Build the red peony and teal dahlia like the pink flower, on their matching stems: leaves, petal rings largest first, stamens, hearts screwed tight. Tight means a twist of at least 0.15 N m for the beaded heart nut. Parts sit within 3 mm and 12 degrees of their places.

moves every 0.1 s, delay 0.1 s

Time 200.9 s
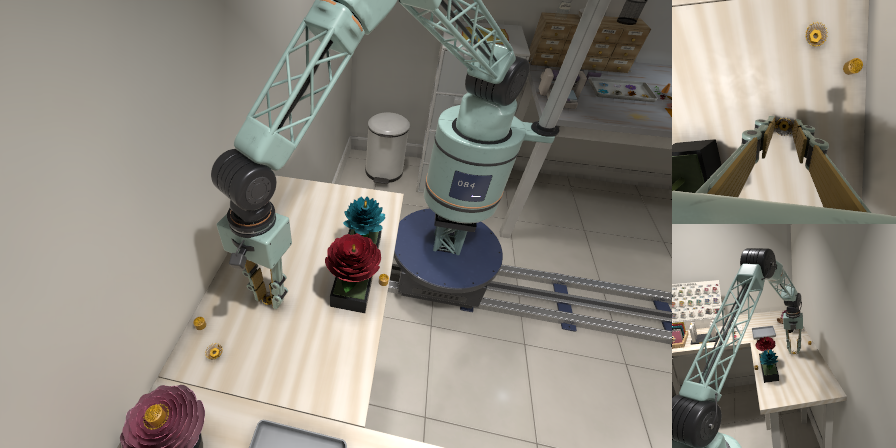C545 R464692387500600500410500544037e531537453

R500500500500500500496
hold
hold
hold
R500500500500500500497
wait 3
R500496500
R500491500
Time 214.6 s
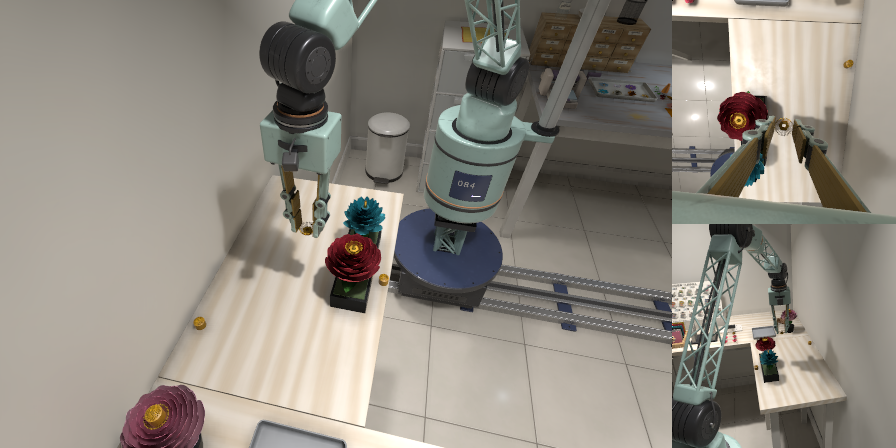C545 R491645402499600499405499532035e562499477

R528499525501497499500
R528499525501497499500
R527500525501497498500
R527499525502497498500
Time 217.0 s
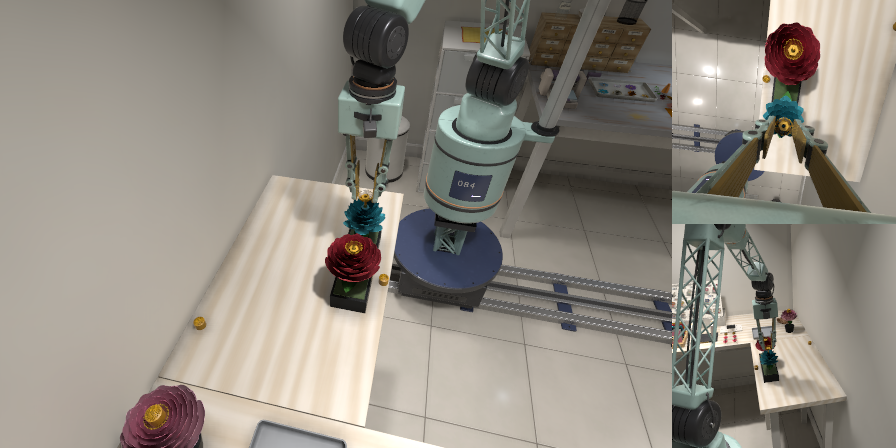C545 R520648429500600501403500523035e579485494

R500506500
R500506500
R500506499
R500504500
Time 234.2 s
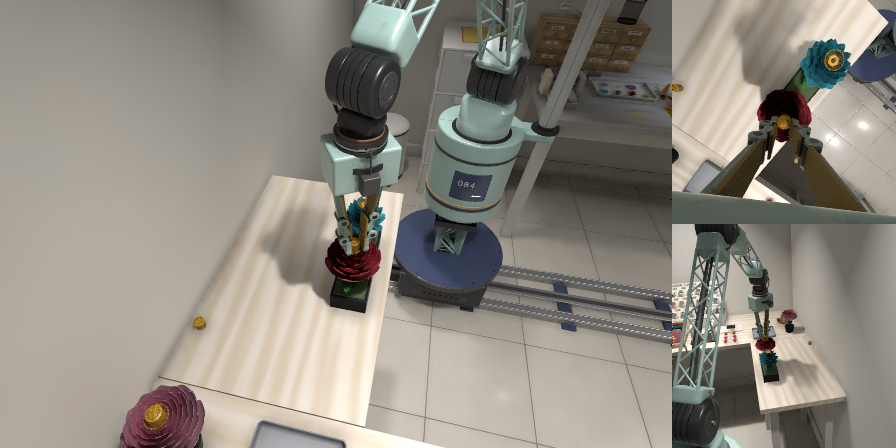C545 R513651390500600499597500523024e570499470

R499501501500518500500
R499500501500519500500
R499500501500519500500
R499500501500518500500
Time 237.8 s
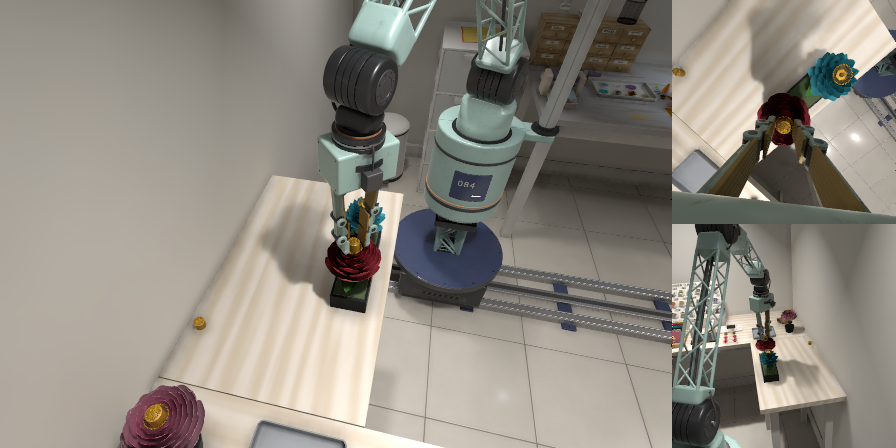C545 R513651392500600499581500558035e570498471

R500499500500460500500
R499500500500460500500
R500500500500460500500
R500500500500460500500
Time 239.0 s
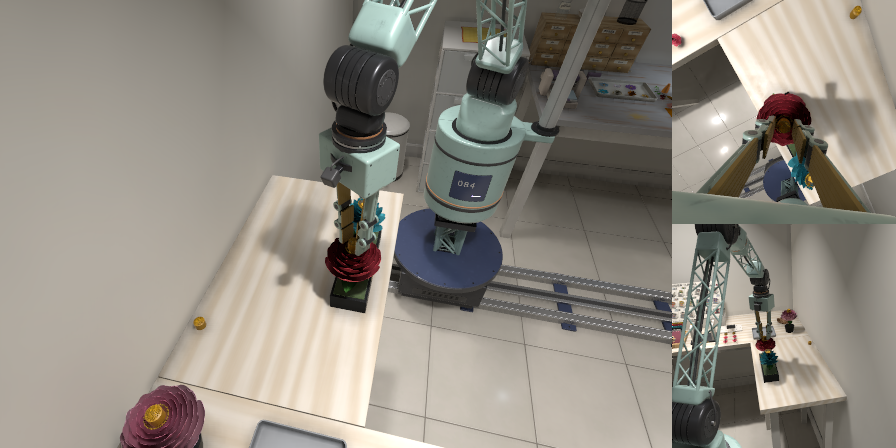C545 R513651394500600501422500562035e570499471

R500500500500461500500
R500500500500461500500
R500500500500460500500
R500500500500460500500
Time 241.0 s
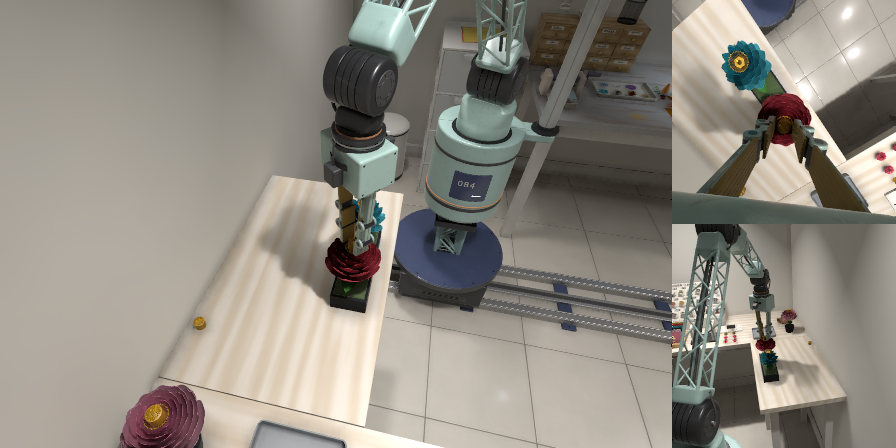C545 R512651392499600500561500420035e570499471

R500500500
hold
hold
R500500500500500500485
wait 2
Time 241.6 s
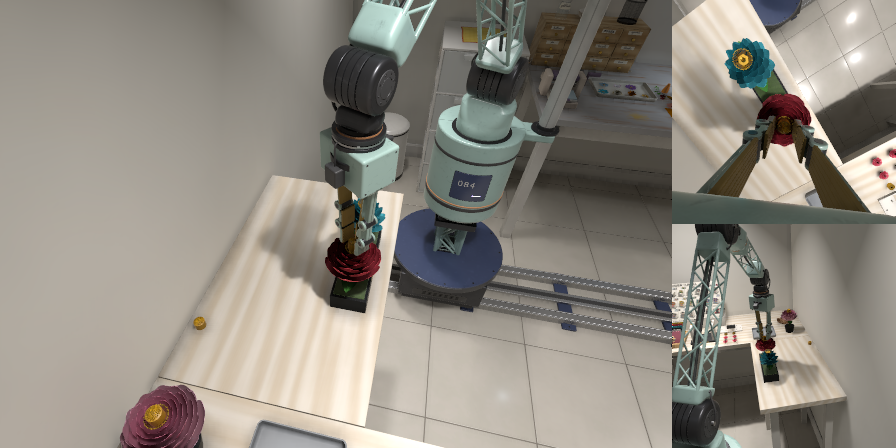C545 R512651392499600500561500421035e570499471

hold
hold
hold
R500500500500500500496
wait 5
R500500500500511500500
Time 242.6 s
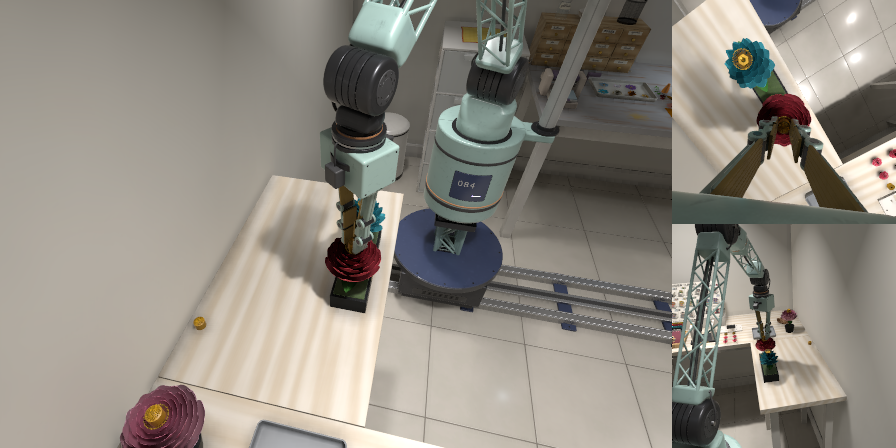C545 R512651392499600500561500421024e570499471

R500500500500523500500
R500500500500532500500
R499500500500537500500
R499500500500539500500
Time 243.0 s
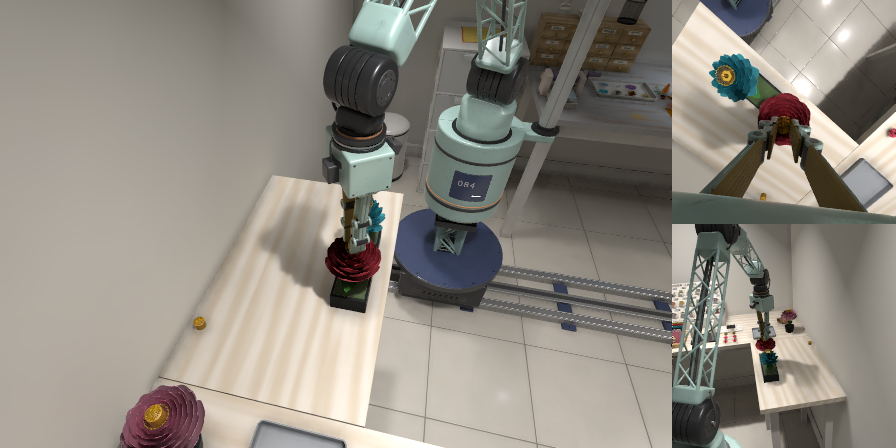C545 R512651392499600500520500402024e570499470

R499500500500540500500
R500500500500540500500
R500500500500540501500
R499500500500540501500
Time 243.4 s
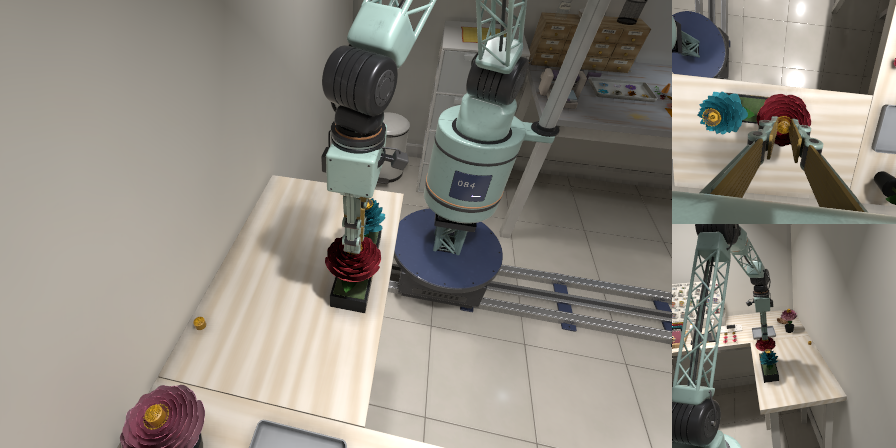C545 R512651393499600500460500408024e570499470

R499500501500539500500
R499500501499539500500
R500500501500540500500
R500500501500540500500
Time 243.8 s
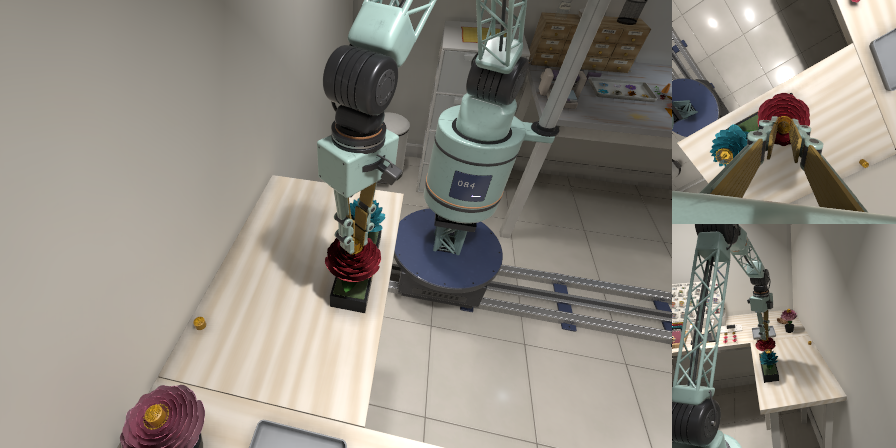C545 R512651393500600500414500448024e570498471

R500500501500540500500
R500500501500540500500
R500500500501540500500
R500500500501539500500
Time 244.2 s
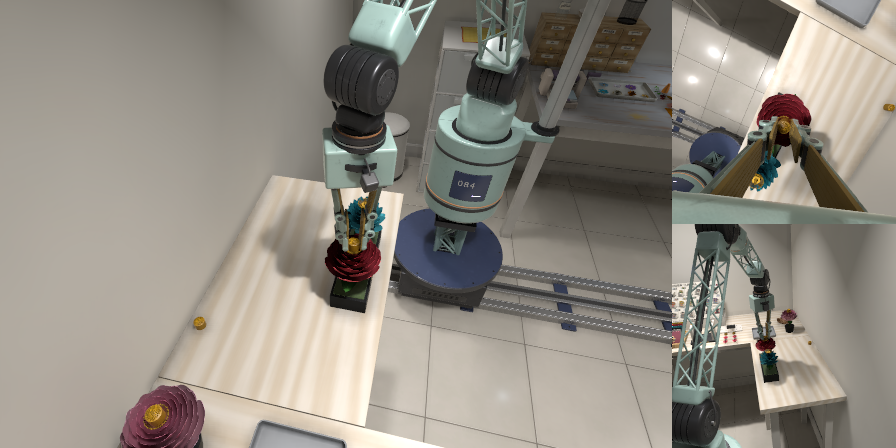C545 R512651394500600500400500507024e570498471

R500500501500539499500
R500500501499540500500
R501499501500540500500
R501499501500540500500
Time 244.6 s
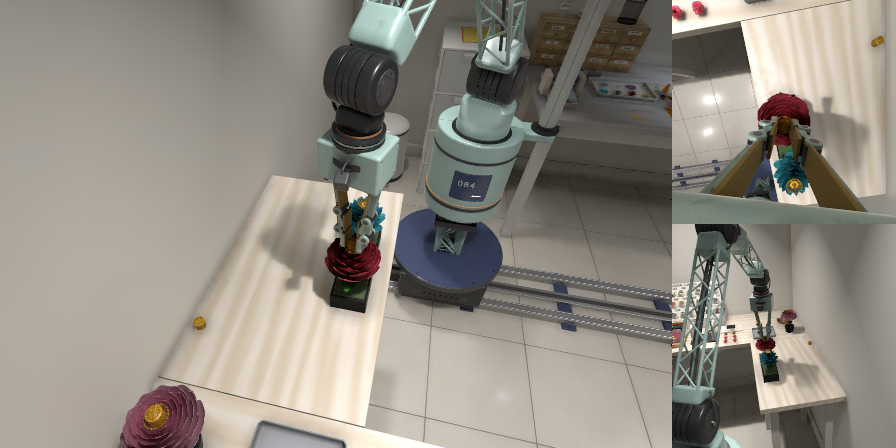C545 R513651393500600500422500563024e570498471

R500499501500540499500
R500499501500539499500
R500500500500539499500
R501500501500540500500
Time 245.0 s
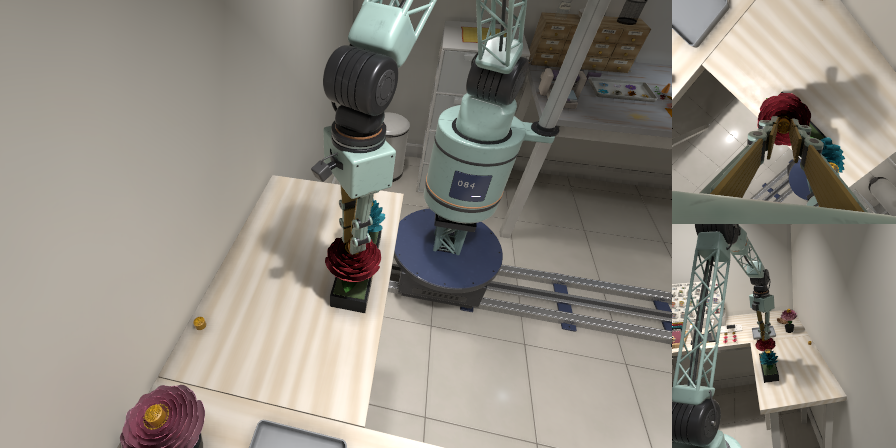C545 R513651393501600500472500596024e570499471

R501500501500540500500
R501500501500540500500
R501500501500540499500
R501500501500540499500
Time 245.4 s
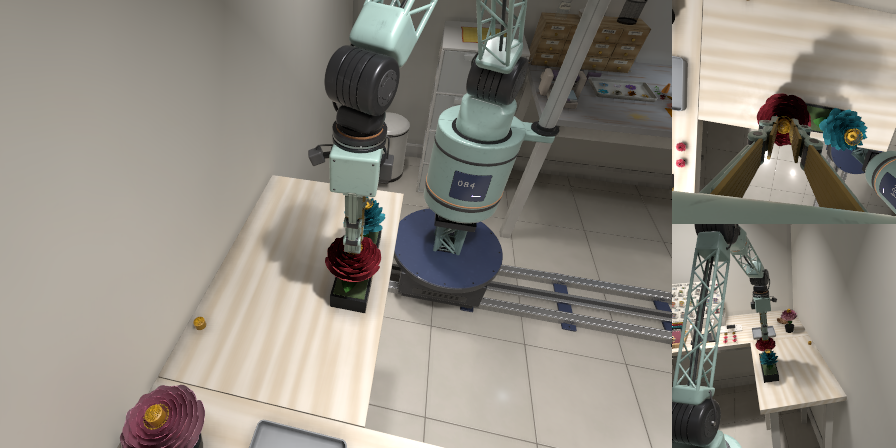C545 R513651393500600499533501594024e570498471

R500500501500540499500
R500500501500539500500
R500500500500540500500
R500500500500540500500
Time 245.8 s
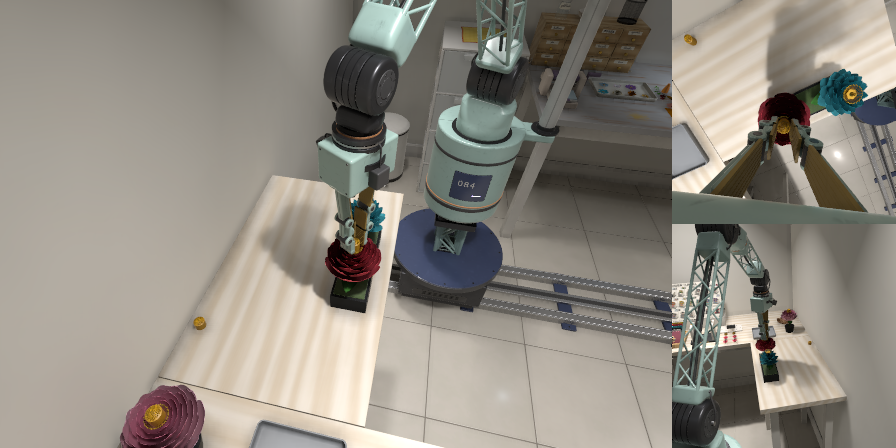C545 R513651392500600499582500558024e570498471

R500500500500539500500
R500500500500540500500
R500500500500538500500
R500499500500532500500
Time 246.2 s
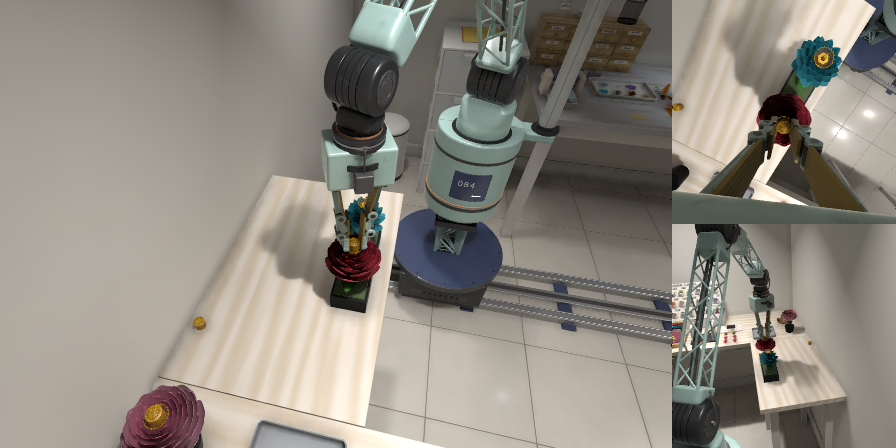C545 R513651392500600499600500501024e570499471

R500499500500525500500
R500499500500513500500
hold
hold
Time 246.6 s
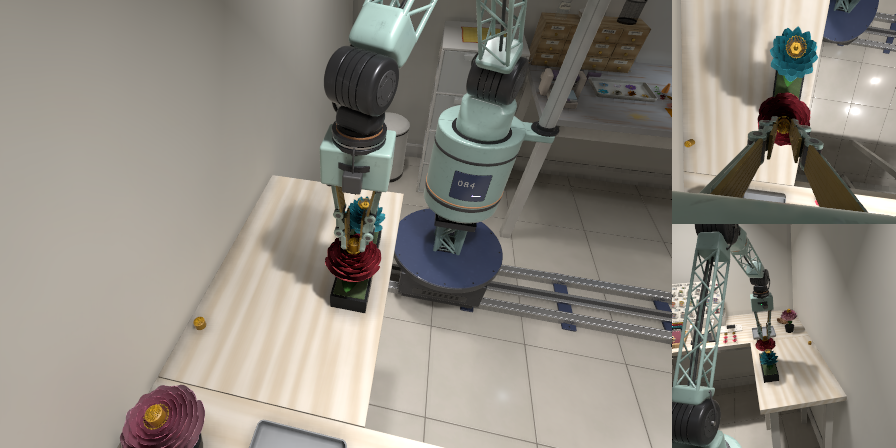C545 R513651392500600499598500479024e570499471

hold
hold
R499499500
R499498500
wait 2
R500498500500500500514
R500498500500500500510
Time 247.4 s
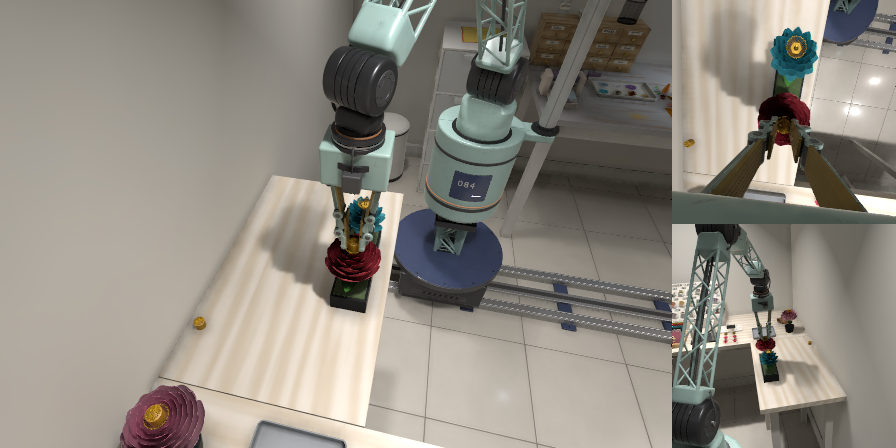C545 R513651392500600500598500479024e570499471

hold
hold
hold
hold
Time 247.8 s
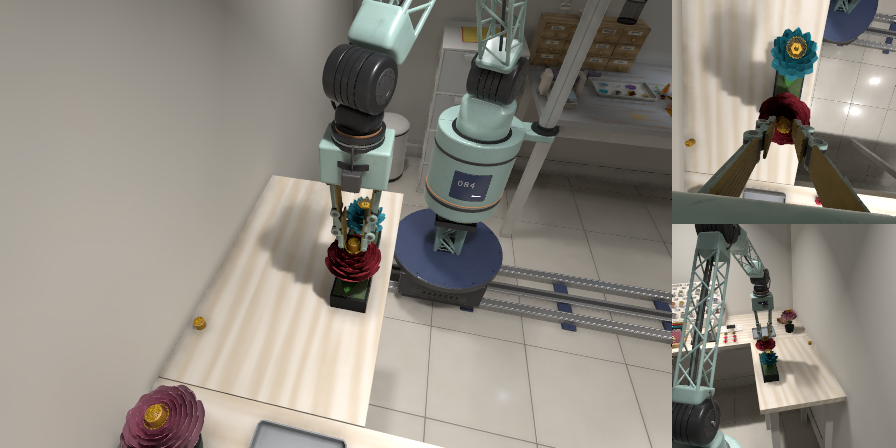C545 R512650392500600499598500479034e570499471

hold
R500501500500492500500
R500501500500481500500
R500500500500471500500
R500500500500464500500
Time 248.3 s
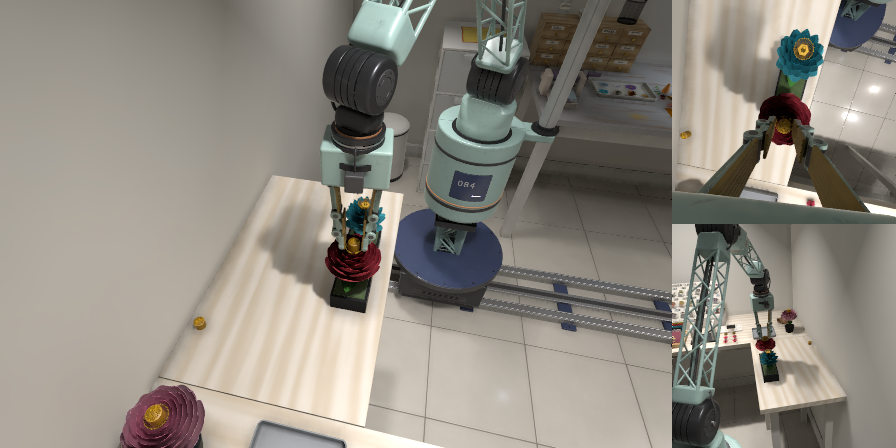C545 R513651392500600500600500498034e570499471

R500500500500461500500
R500500500500461500500
R501499500500460500500
R501499500500460500500
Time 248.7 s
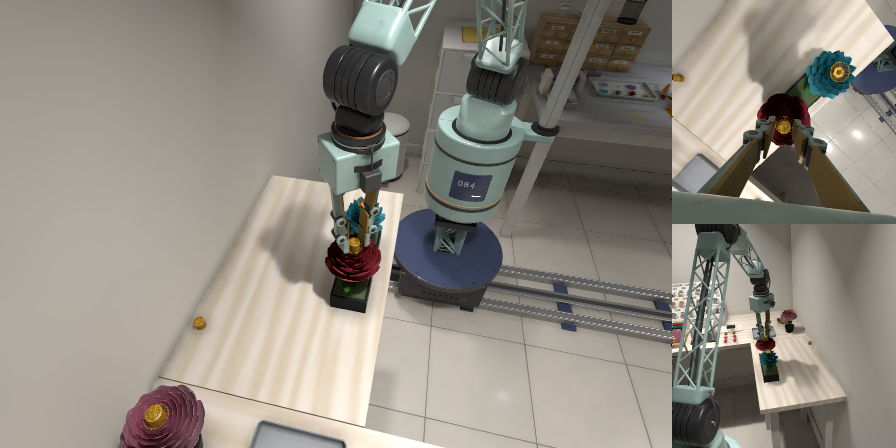C545 R513651392500600500584500555034e570498471

R500500500500460500500
R499500500500461500500
R499500500500461500500
R500500500500460500500
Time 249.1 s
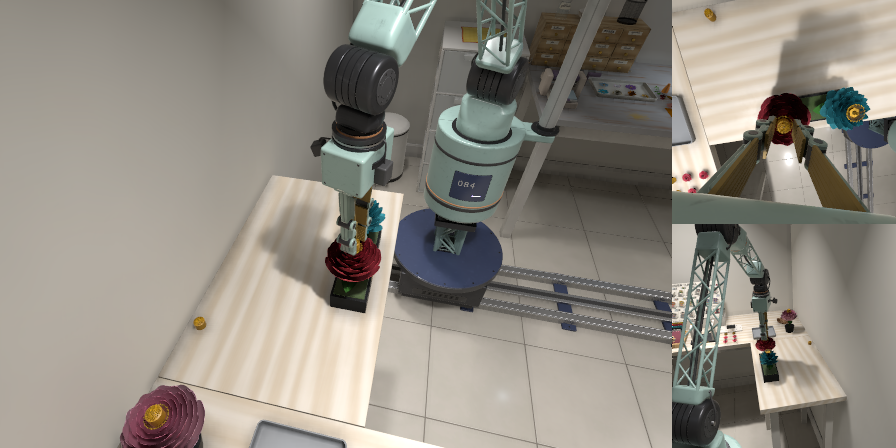C545 R513650393500600500537500593034e570498471

R500500500500460500500
R500500500500460500500
R500500500500461500500
R500500500500461500500
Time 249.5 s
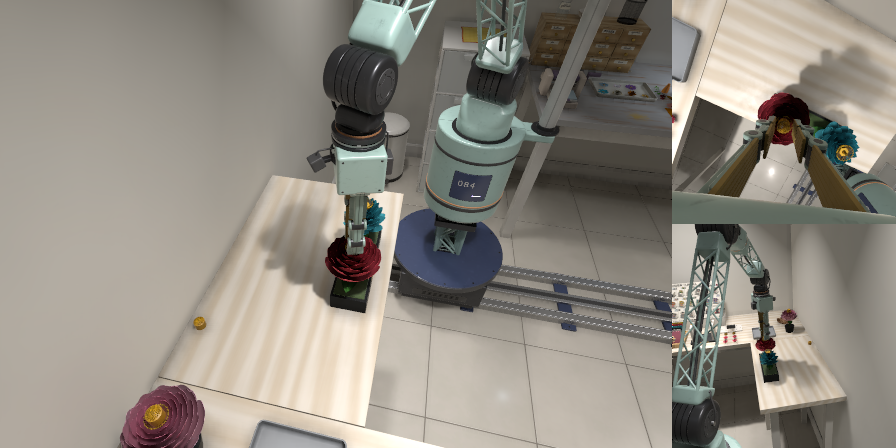C545 R513650393501600500476500597034e570498471

R500500500500460500500
R500500500500460500500
R500500500500460500500
R500500500500460500500
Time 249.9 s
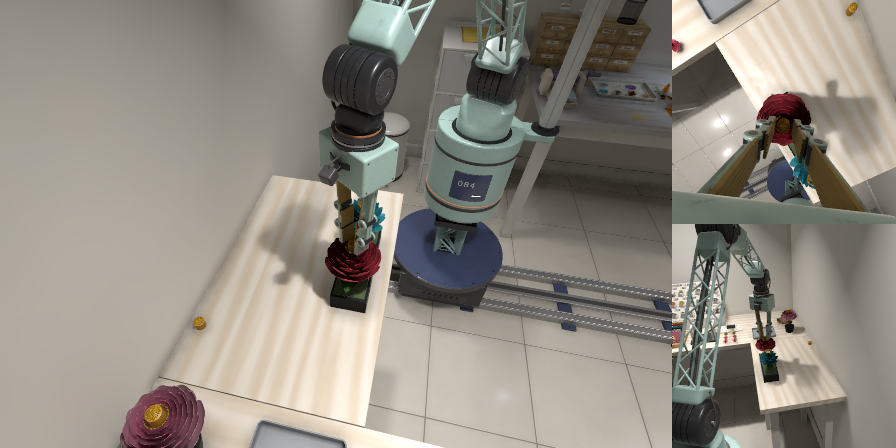C545 R513650394501600500425500566034e570498471

R500500500500461500500
R500500500500461501500
R500500500500460501500
R500500500500460500500
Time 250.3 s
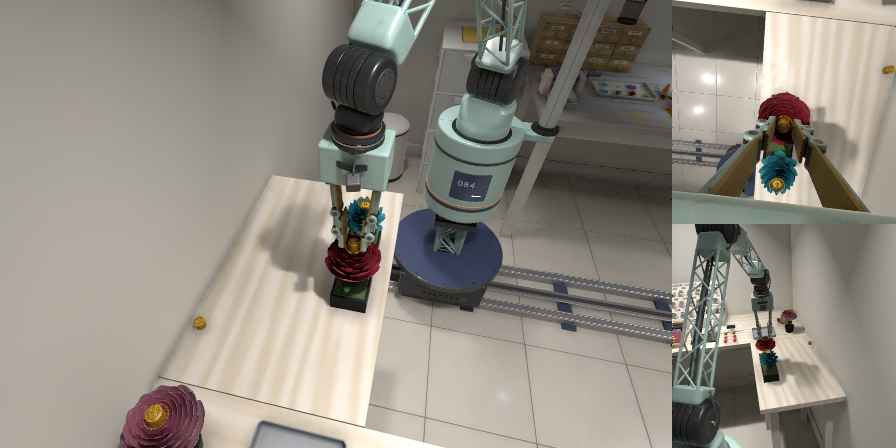C545 R512650394500600500401500511034e570498471

R500500500500461500500
R500500500500461500500
R500500500500460500500
R500501500500460500500
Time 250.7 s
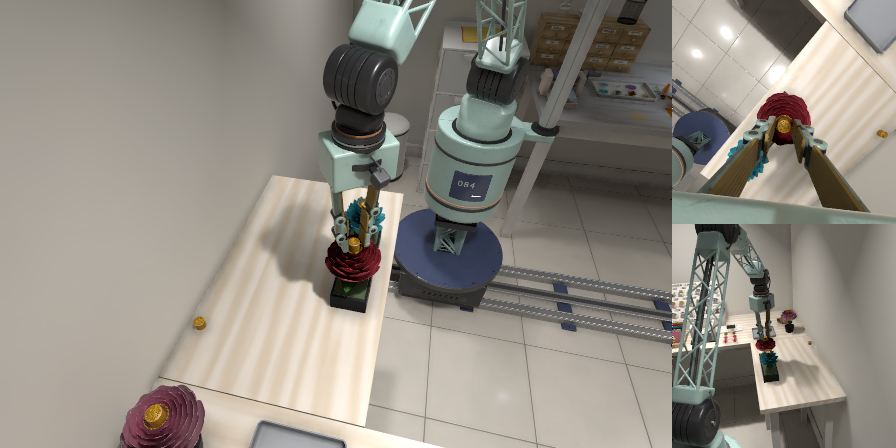C545 R512650394500600500413500451034e570498471

R500500500500461500500
R500500500500461500500
R500500500500460500500
R500500500500460500500
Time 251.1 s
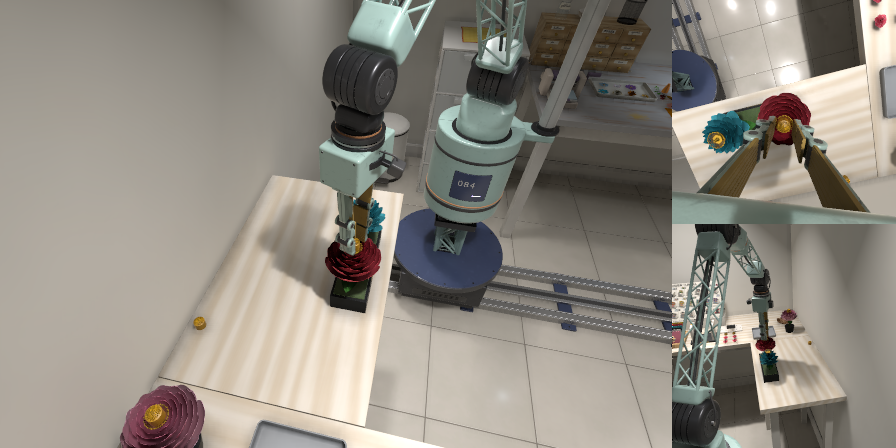C545 R512651393500600500456500410034e570499471

R500500500500460500500
R500500500500461500500
R500500500500461500500
R500500500500461500500
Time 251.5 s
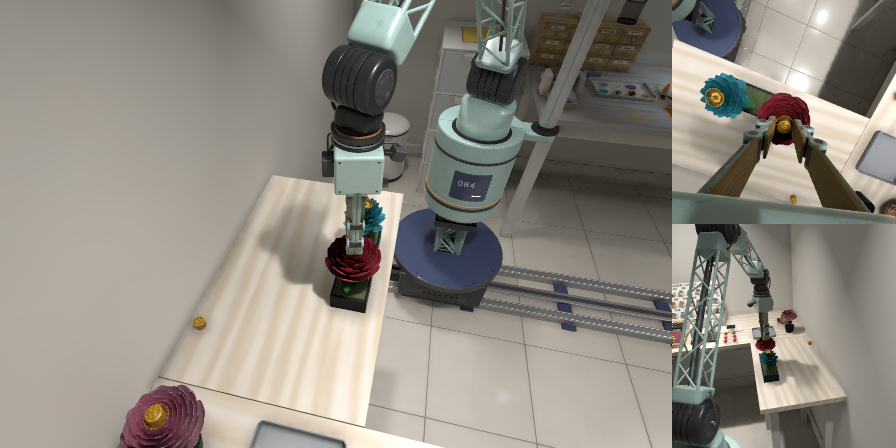C545 R512651393500600500516500401034e570499471

R500500500500466500500
R500500500500472500500
R500500500500484500500
R500500500500495500500
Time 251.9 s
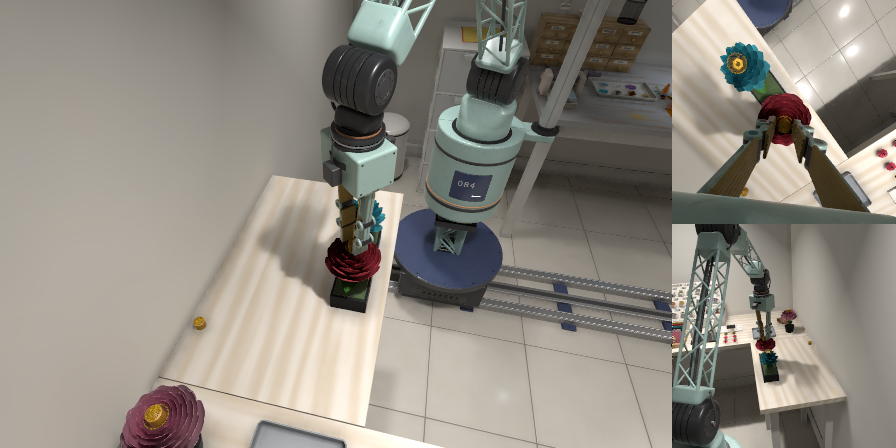C545 R512651392500600500560500420034e570499471

hold
hold
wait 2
R500501500
hold
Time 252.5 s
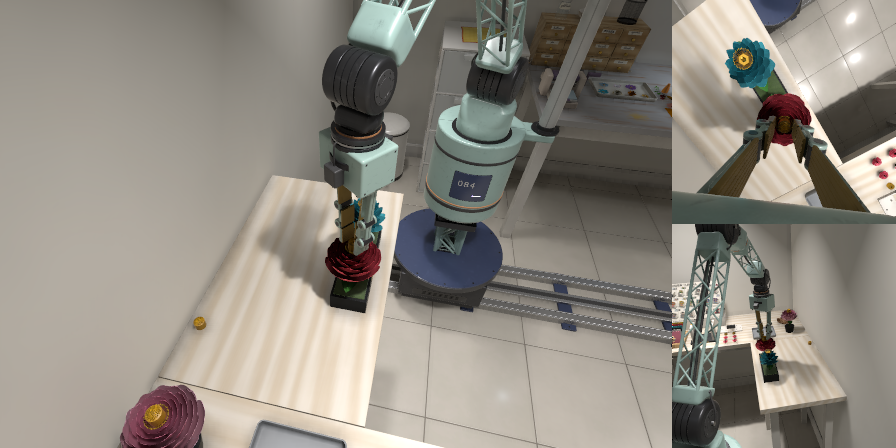C545 R512651392500600500561500421034e570499471

hold
hold
R500500500500500500486
hold
hold
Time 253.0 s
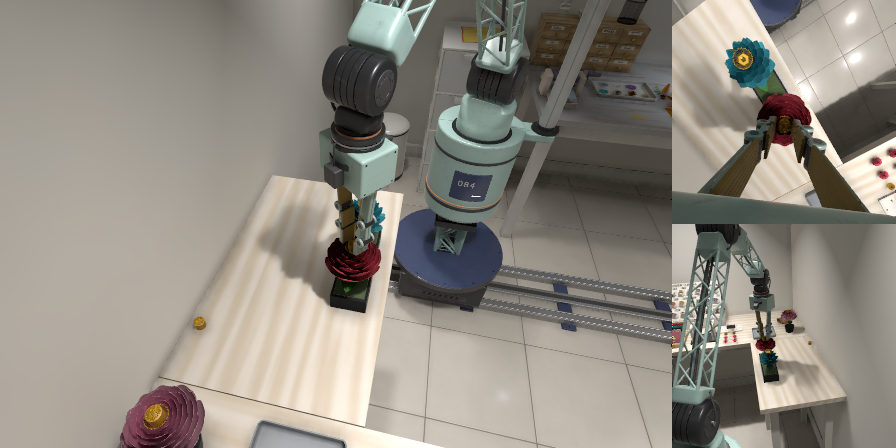C545 R512651392500600500561500421024e570499471

hold
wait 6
R500500501500511500500
R500500501500523500500
R500500501500532500500
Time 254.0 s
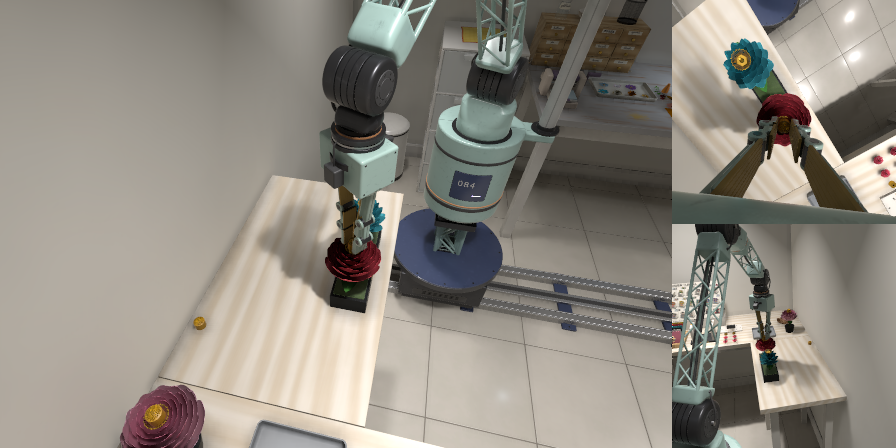C545 R512651392500600500552500414024e570499471

R500500500500537500500
R500500500500540500500
R500500500500540500500
R500500500500540500500
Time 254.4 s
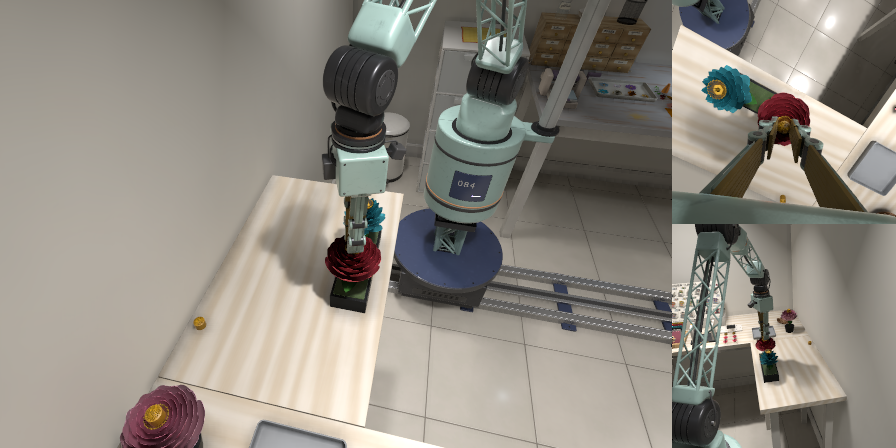C545 R512651393499600500497500400024e570499471

R500500500500540500500
R500500500500540500500
R499500500500540500500
R499500500500539500500
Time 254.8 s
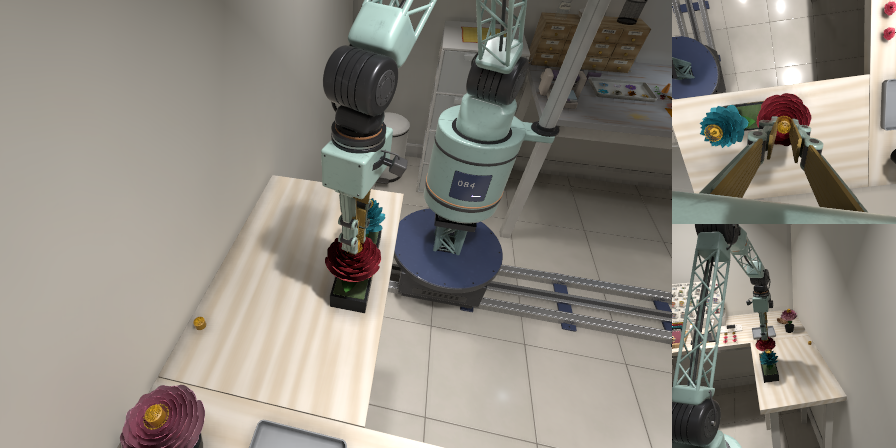C545 R512651393499600500440500420024e570499471

R500500500500539500500
R500500501500540500500
R500500501500540500500
R500500501500540500500
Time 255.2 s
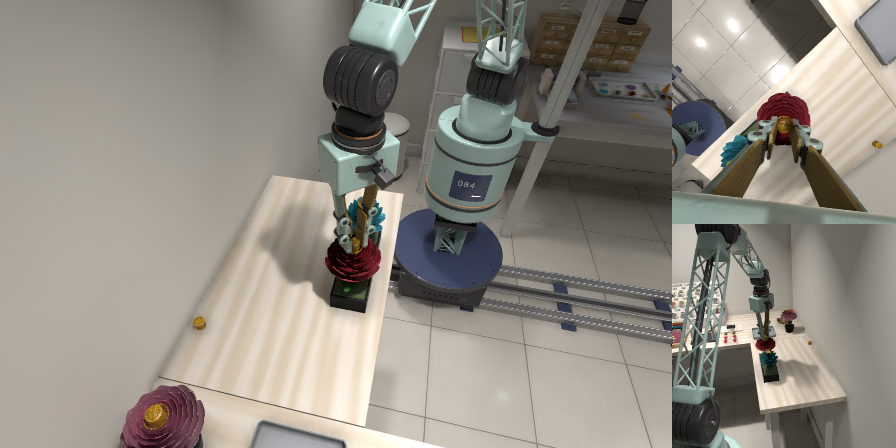C545 R512651394500600500405500469024e570499471

R500500501500540500500
R500500501500540500500
R500500501500539500500
R500500501500539500500
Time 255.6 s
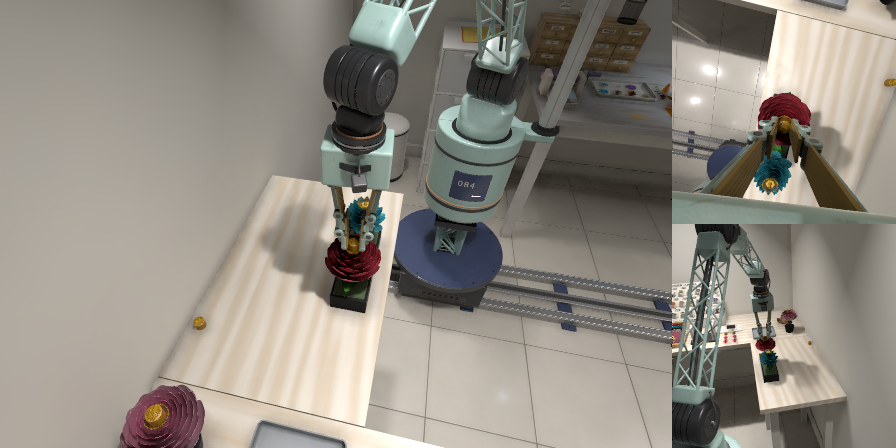C545 R513651394500600500404500530024e570498471

R500500500500540500500
R500500500501540499500
R499500500500540499500
R499499501500540500500
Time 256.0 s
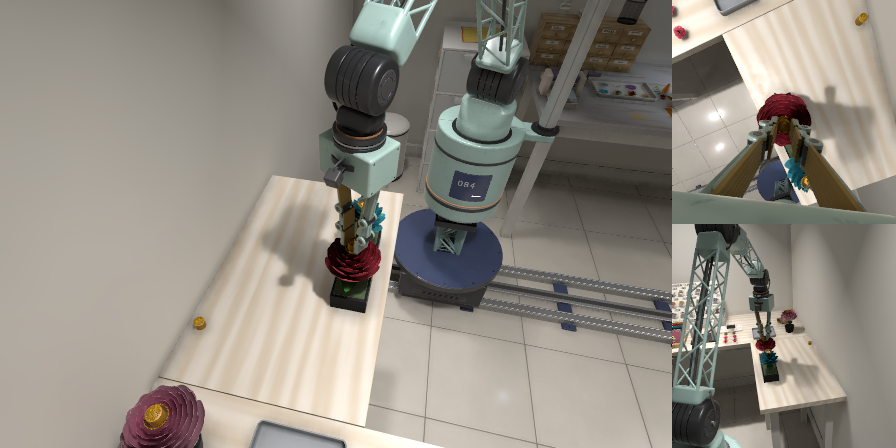C545 R513651393501600501439500579024e570499470

R500499501499539501500
R500499501500539500500
R500499501500540500500
R500499500500540499500
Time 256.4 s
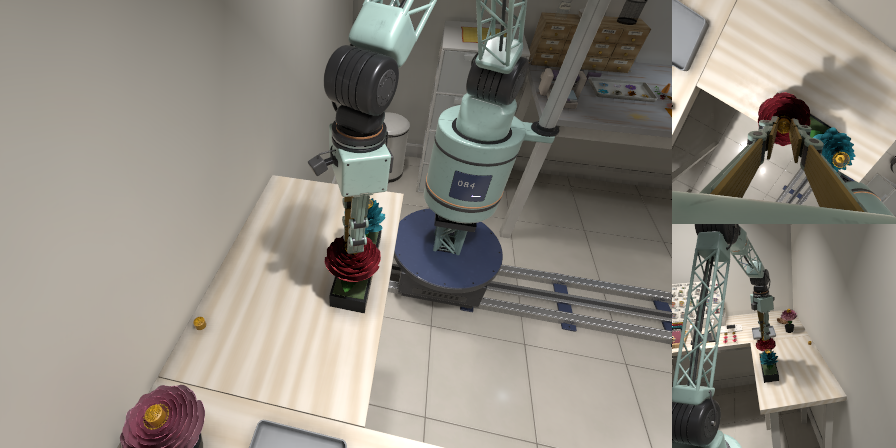C545 R513651393500600500495500600024e570498471

R500499500500540500500
R500499501500540500500
R500499501500539500500
R500499501500539500500
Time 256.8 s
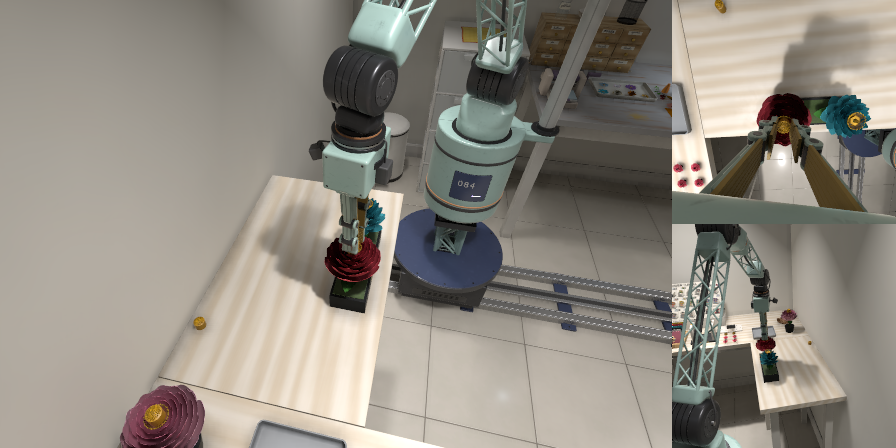C545 R513651392500600499554500584024e570499471

R500499501500540500500
R500499500500540500500
R500499500500540500500
R500499500500540500500
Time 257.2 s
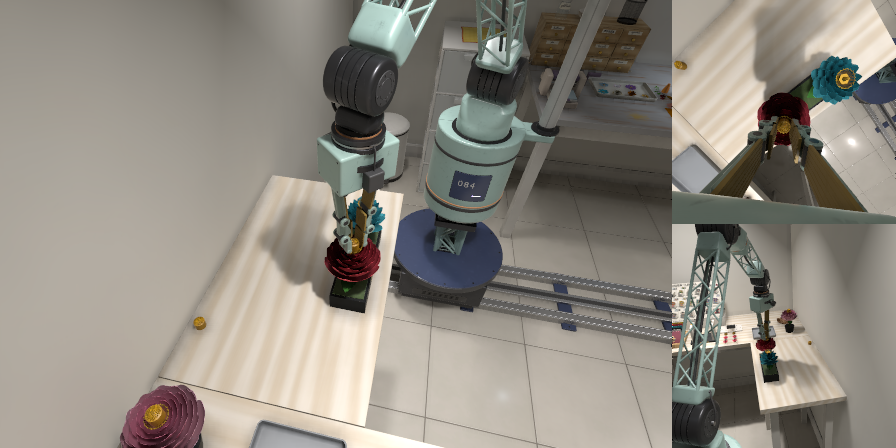C545 R513651392500600499593500538024e570499471

R500499500500538500500
R501499500500532500500
R501499500500524500500
R501499500500513500500
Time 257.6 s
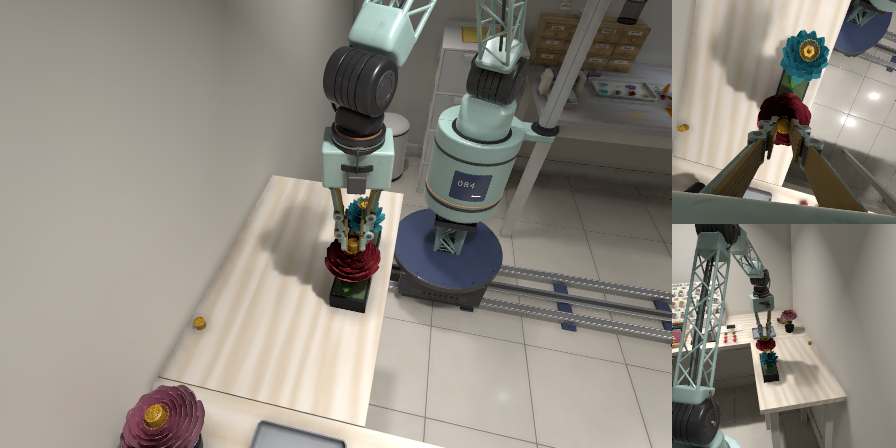C545 R512651392499600500599500485024e570499470

hold
hold
R500499500500500500515
R500499500500500500510
